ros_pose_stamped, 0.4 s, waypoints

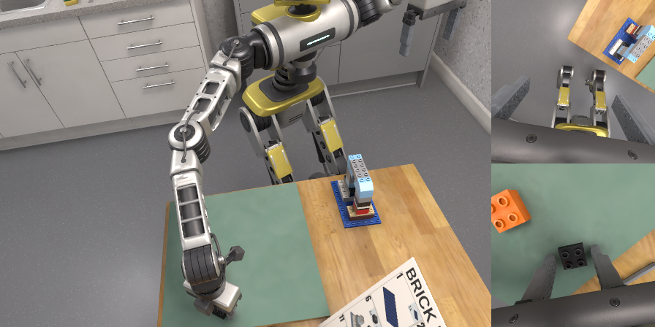R 501 -551 25, 0 0 -100, 84 55 0, 46. L 370 105 386, 0 0 -100, -9 -100 0, 110. Base. Camera 851 -563 823, -65 25 -72, 48 87 -13
right_pose: {position: {x: 0.5013, y: -0.5512, z: 0.0255}, orientation: {x: -0.475, y: -0.880, z: 0.002, w: 0.001}}
right_gripper: {position: 0.0463}
left_pose: {position: {x: 0.3695, y: 0.1052, z: 0.3856}, orientation: {x: 0.999, y: -0.047, z: 0.001, w: 0.001}}
left_gripper: {position: 0.1100}
base: {forward: 0.0000, left: 0.0000, turn_left: 0.000}

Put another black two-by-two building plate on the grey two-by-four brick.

right_gripper: {position: 0.0000}
base: {forward: 0.0001, left: 0.0000, turn_left: 0.000}
